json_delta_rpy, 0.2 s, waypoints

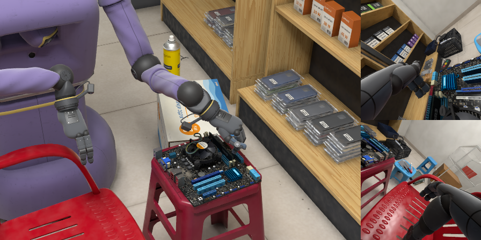R 569 54 550, 0 0 -100, 100 0 0, 83, tips 17 -11 104, 26 92 107, 7 92 107. L 695 462 522, 9 27 -96, -72 -65 -25, 0, tips 44 -85 67, 26 -41 107, 7 -41 107. Camera 1852 -184 1602, -74 31 -60, 38 92 0

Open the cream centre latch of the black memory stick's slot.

{"right": {"position": {"x": -0.1, "y": 0.1, "z": -0.1}}, "left": {"position": {"x": 5.2, "y": -0.9, "z": -2.5}, "rotation": {"roll": 0.0, "pitch": -0.2, "yaw": -0.1}, "grip": 0.01, "thumb": {"thumb_x": -0.3, "thumb_y": -0.1, "thumb_z": 0.0}, "index": {"index_x": 0.0, "index_y": 0.4, "index_z": 0.2}, "middle": {"middle_x": 0.0, "middle_y": -0.5, "middle_z": 0.2}}}
